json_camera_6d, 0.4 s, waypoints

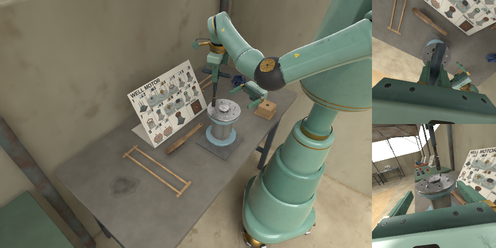R 253 -116 1132, -82 43 -37, -56 -58 59, 110. L 120 -187 977, 1 71 70, 40 -65 65, 17. Base. Camera 952, -1 -71 -70
{"right": {"position": [0.253, -0.116, 1.132], "rotation": [-0.038, -0.695, -0.718, -0.565, -0.577, 0.590], "gripper": 0.110}, "left": {"position": [0.120, -0.187, 0.977], "rotation": [-0.914, -0.277, 0.295, 0.405, -0.648, 0.645], "gripper": 0.017}, "base": [0.000, 0.000, 0.000]}

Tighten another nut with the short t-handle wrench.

{"right": {"position": [0.254, -0.116, 1.131], "rotation": [-0.038, -0.695, -0.718, -0.565, -0.577, 0.590], "gripper": 0.110}, "left": {"position": [0.125, -0.191, 0.981], "rotation": [-0.999, -0.025, 0.042, 0.047, -0.704, 0.708], "gripper": 0.000}, "base": [0.000, 0.000, 0.000]}
